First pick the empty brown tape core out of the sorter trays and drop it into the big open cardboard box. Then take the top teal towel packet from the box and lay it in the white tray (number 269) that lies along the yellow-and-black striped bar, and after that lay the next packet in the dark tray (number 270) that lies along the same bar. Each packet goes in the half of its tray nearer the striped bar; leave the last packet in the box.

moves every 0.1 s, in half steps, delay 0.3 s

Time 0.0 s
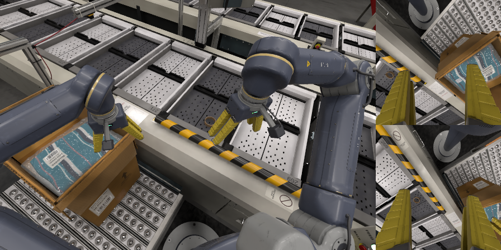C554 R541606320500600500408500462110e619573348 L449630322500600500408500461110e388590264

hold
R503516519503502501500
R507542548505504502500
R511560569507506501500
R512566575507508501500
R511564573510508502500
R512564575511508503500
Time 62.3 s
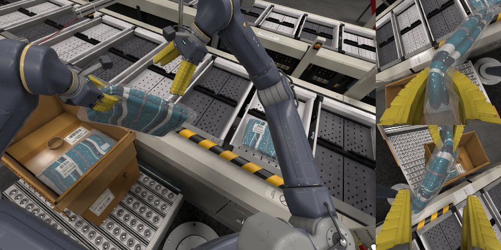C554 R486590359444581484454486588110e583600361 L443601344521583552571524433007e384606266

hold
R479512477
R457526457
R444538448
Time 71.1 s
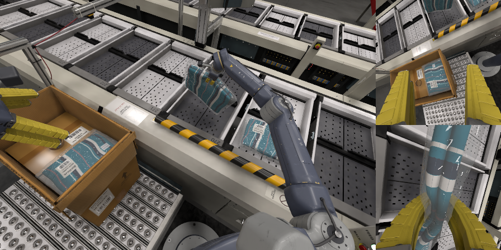C554 R545672464496589546542460582008e597630367 L418588312521582553571525434110e375605234

R501588511504506500500
R493590495
R485584479
R478578466
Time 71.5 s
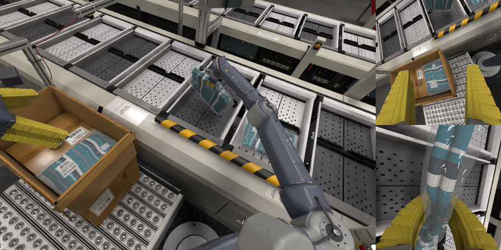C554 R549687471499589546549461578008e588636366 L418588313521582553571525434110e375605234

R473574456e538542496
R471572448
R469568444498500501500
R467564445
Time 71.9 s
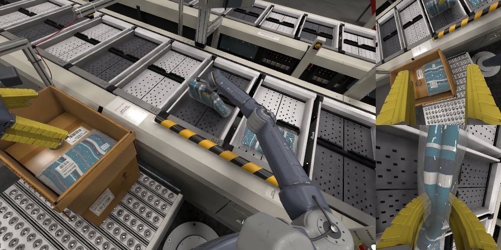C554 R545706465500588547549459577008e593649365 L418588312521582553571524434110e375605234

R470564450e513524495
R475566457497500504500
R479568464496500505500
R481572467496498505500
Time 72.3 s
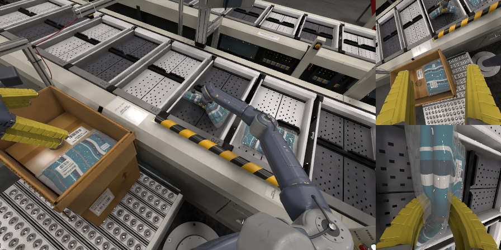C554 R539720454500588547549459577008e597656364 L418588312521582553571524434110e375605234

R483572471495498503500
R486568473495500503540
R491540482497500504540
R496512493499500503540
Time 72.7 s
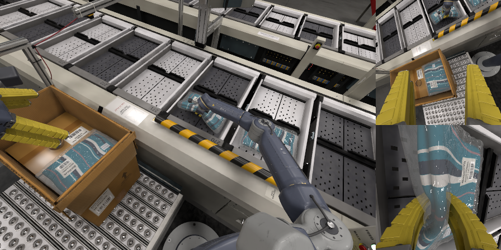C554 R535733447498589545549462578008e597661362 L418588312521582553571524434110e375605234

R500496500498500501540
R497494499498500501540
R497492499498500501540
R502490499500500500538
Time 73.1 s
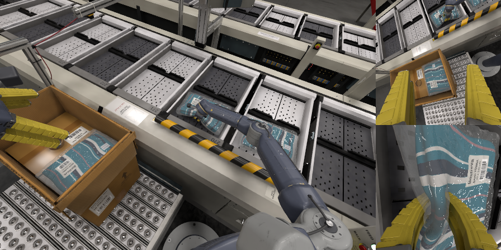C554 R534740445497590543550464579012e596666361 L418588312521582553571525434110e375605234

R503486501
R502482499
R501472502
R500458500498500501509
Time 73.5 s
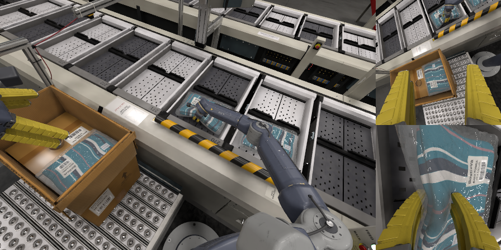C554 R533738444497590544550463579066e596665361 L418588312521582553571524434110e375605234

R499434498
R497418495498500501511
R495406494
R496406493500500500513
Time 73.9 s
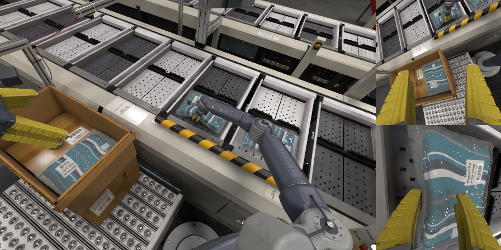C554 R533729444497590543550464579078e599660363 L418588312521582553571524434110e375605234

R497406495
R495414494
R495446496
R499480498
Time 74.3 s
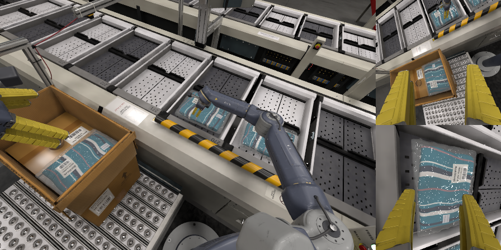C554 R533710443496590544550464579100e603648365 L418588312521582553571524434110e375605234

hold
hold
hold
hold
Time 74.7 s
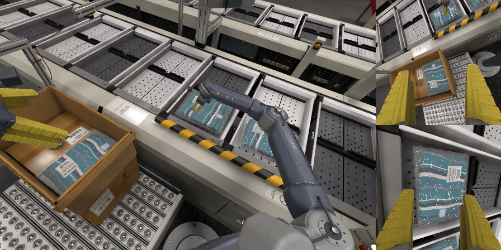C554 R532703442497590543550464579100e603644366 L418588313521582553571524434110e375605234

R501502502
R501504502
hold
hold
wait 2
